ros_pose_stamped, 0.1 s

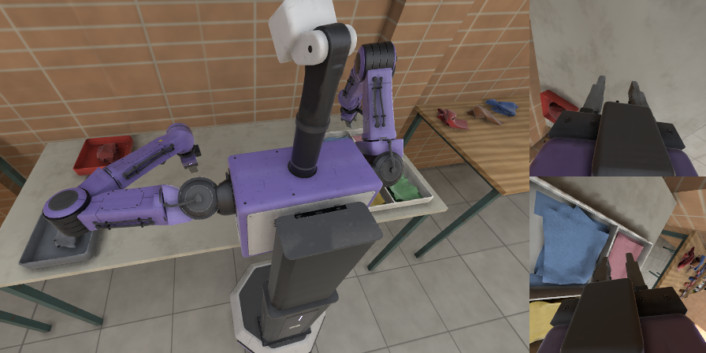R 536 -470 951, 25 -45 -86, 53 -68 51, 30. L 401 293 958, 34 -2 -94, -93 -14 -34, 44. Base. Camera -306 190 1667, 63 -17 -76, -23 -97 3
right_pose: {position: {x: 0.5359, y: -0.4695, z: 0.9509}, orientation: {x: 0.916, y: 0.301, z: 0.050, w: 0.260}}
right_gripper: {position: 0.0299}
left_pose: {position: {x: 0.4010, y: 0.2926, z: 0.9578}, orientation: {x: -0.743, y: 0.647, z: -0.137, w: 0.108}}
left_gripper: {position: 0.0441}
base: {forward: 0.0000, left: 0.0000, turn_left: 0.000}

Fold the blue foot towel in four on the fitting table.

right_pose: {position: {x: 0.5384, y: -0.4479, z: 0.9404}, orientation: {x: 0.880, y: 0.427, z: -0.010, w: 0.208}}
left_pose: {position: {x: 0.4012, y: 0.2925, z: 0.9579}, orientation: {x: -0.743, y: 0.647, z: -0.137, w: 0.108}}
base: {forward: 0.0002, left: 0.0000, turn_left: 0.000}
